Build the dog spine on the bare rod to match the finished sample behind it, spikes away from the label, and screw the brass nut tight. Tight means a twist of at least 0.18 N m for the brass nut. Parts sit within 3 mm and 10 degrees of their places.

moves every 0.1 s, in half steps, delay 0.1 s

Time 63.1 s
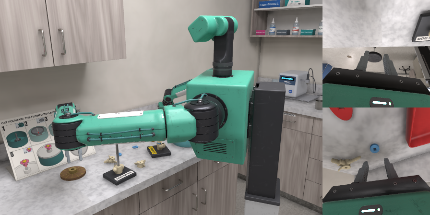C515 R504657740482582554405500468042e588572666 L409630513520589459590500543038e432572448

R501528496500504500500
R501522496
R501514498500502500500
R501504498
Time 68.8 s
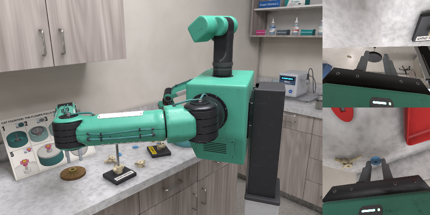C515 R505650738483582554405500470026e592571666 L409630513520589459590500543038e432572448

R505414456500488500500
R503416447500484500500
R501422438500480500500
R501428433500476500500
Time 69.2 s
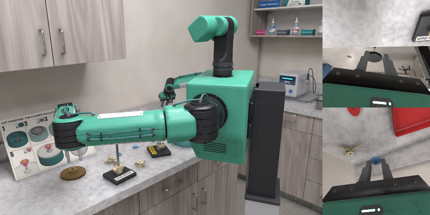C515 R506630729477582553408500461026e605567663 L409630513520589459590500543038e432572448

R498432426500474500500
R499436419500474500500
R498442416500476500500
R501450413498476499500
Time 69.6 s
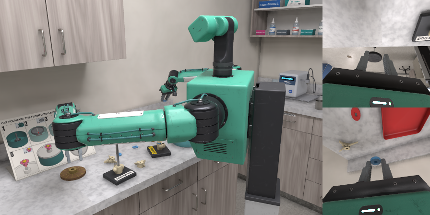C515 R506616713468582548417500445026e614567660 L409630513520589459590500543038e432572448

R502456408498474499500
R503460407500474500500
R502466404499476502500
R502468404499478502500e516510492 Le502502507
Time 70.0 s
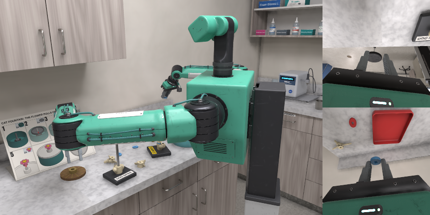C515 R506607694461582542428501431026e621567657 L409630513520589459590500543038e432572449

R502474408498482499500
R501478416498484499500
R501488436498488499500
R501492456500492500500
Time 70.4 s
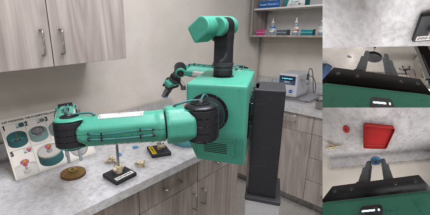C515 R506603677456582536437500422026e624569656 L409630513520589459590500543038e432572449

R501494476
hold
hold
hold
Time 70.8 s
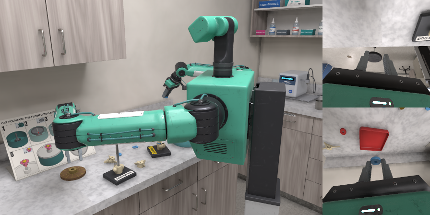C515 R506602673455582535439500421026e624569656 L409630513520589459590500543038e432572449

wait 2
R498498493500498500500
R487496488500494500500
R474496478500490500500
R458494466500486500500
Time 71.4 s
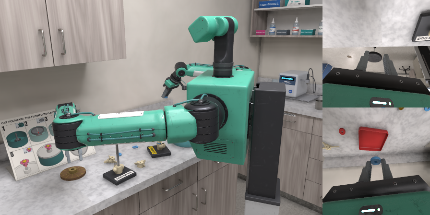C515 R505602672454582534441500420026e623569657 L409630513520589459590500543038e432572449

R446492452500480500500
R435490440500474500500
R426488429499470502500
R420486414499466502500e419474524 Le498502503
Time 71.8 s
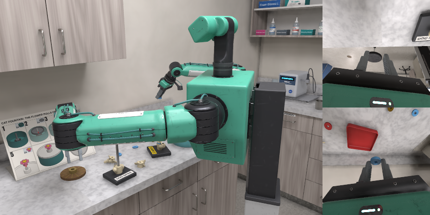C515 R492601661450582526455500411026e610566662 L409630513520589459590500543038e432572449

R416484402502462501500
R415480390502460501500e401460518
R417486377500458500500
R419482368499456502500e388452505
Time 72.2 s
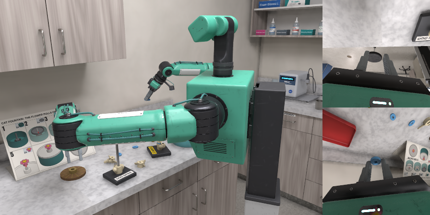C515 R474598640444582511481500402026e590558666 L409630513520589459590500543038e432572448

R428486360499454502500e390446497
R437484355499454502500e388440488
R446488349500454500500e387442480
R455490348500454500500e389440471
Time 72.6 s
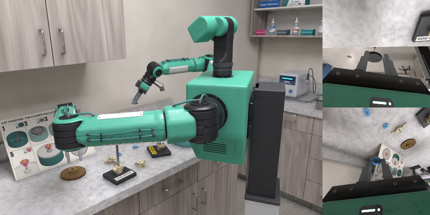C515 R459595612443582492513500401026e567546664 L409630513520589459590500543038e432572448

R467494352499456502500e395444466
R476496359499460502500e403444459
R486502366499462502500e409448454
R494506375499464502500e417454450
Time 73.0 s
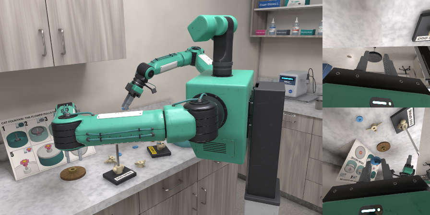C515 R452595581448582476543500410026e547534655 L409630513520589459590500543038e432572448

R499506386500468500500e427458450
R504508398500472500500e435462450
R508510413497476500500e445470456
R510510427497478500500e455474461
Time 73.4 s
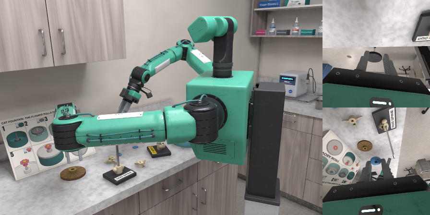C515 R452597559455582465562500421026e534525645 L409630512520589459590500543038e432572448

R509510444500484500500
R509506459500488500500e472488474
R508504473500492500500
R505502486
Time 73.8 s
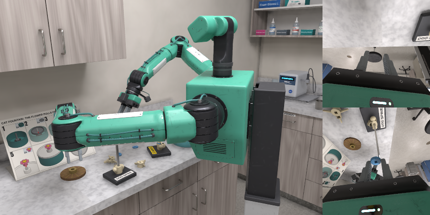C515 R453599548459582460570500429026e528521639 L409630512520589459590500543038e432572448

hold
hold
R503498500
hold
hold
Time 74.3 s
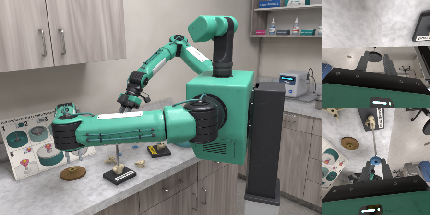C515 R453599547459582460571500429026e528521639 L409630512520589459590500543038e432572448

hold
R504500501
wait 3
R498498496
R493500492
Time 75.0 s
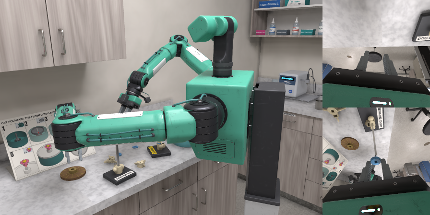C515 R453600547459582460571500429026e528521639 L409630512520589459590500543038e432572448

R490502487
R488502483
R488502483
R489502484
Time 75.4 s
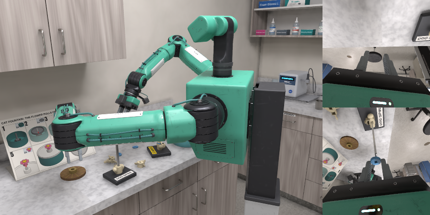C515 R451600545460582460571500429026e524522637 L409630512520589459590500543038e432572448

R492506484
R492508487e482502487
R496508492
R500506497
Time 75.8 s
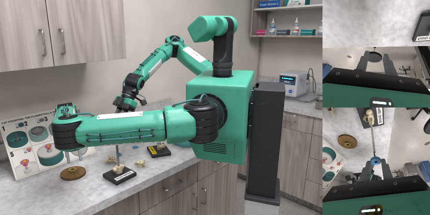C515 R448602542459582460571500429026e521521634 L409630512520589459590500543038e432572448

hold
R503500500
hold
hold
R503502500
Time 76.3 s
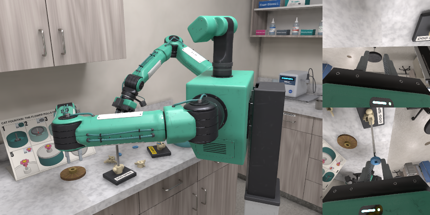C515 R448603542459582460571500429026e521522634 L409630512520589459590500543038e432572448

R503506500
R503508500
R503510500
R503510500
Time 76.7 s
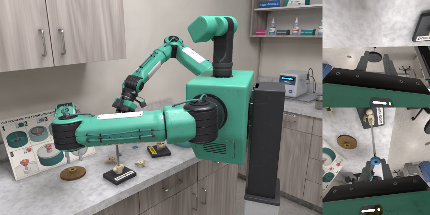C515 R448604542459582460571500429026e520523634 L409630512520589459590500543038e432572448

R503510500
R503510500
R503510500
R503510500
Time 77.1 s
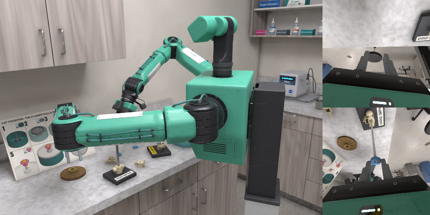C515 R448607542459582460571500429026e519524634 L409630512520589459590500543038e432572448

R504512501
R504512501
R503512500e492504497
R504496501
